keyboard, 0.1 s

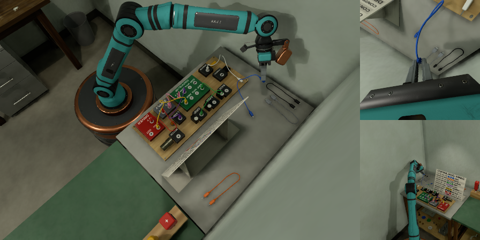R 317 856 608, 11 84 -53, 18 50 84, 11. Camera 1019, -6 90 43, 100 7 0

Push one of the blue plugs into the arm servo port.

> a8 f4 w2 q2 j3 x11
